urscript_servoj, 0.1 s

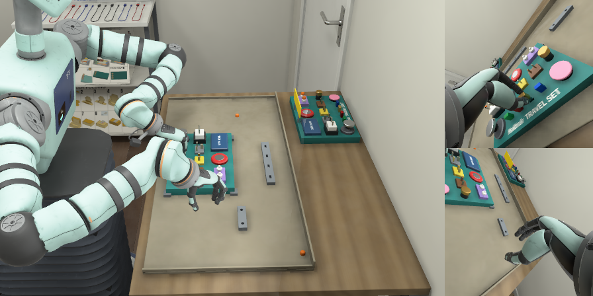R joints 38 82 -22 119 99 -71 33, 483 -288 948, 0 0 -100, 85 52 0, 39, tips 12 14 105, 18 65 106, 4 65 105. L joints 82 27 -83 125 88 -143 165, 402 7 862, 12 9 -99, -99 -5 -13, 0, tips 12 -30 104, 14 -46 106, 6 -38 53. Torso joints 205. Base. Camera 513 -1069 1670, 1 81 -59, 100 -2 -1
servoj([0.6715, 1.4360, -0.3855, 2.0823, 1.7260, -1.2424, 0.5838]) # right
rq_move(133) # right
set_thumb([0.012, 0.014, 0.105]) # right
set_index([0.018, 0.065, 0.106]) # right
set_middle([0.004, 0.065, 0.105]) # right
servoj([1.4305, 0.4785, -1.4472, 2.1747, 1.5274, -2.4896, 2.8866]) # left
rq_move(255) # left
set_thumb([0.012, -0.030, 0.104]) # left
set_index([0.014, -0.046, 0.106]) # left
set_middle([0.006, -0.038, 0.053]) # left
set_torso([0.205])
set_base([0.000, 0.000, 0.0000])

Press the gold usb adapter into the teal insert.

servoj([0.6722, 1.4358, -0.3859, 2.0828, 1.7257, -1.2429, 0.5848]) # right
set_middle([0.004, 0.064, 0.105]) # right
servoj([1.4326, 0.4712, -1.4550, 2.1686, 1.5338, -2.4953, 2.9046]) # left
set_thumb([0.014, -0.042, 0.100]) # left
set_index([0.016, -0.035, 0.101]) # left
set_middle([0.006, -0.037, 0.053]) # left
set_base([0.000, 0.000, 0.0004])
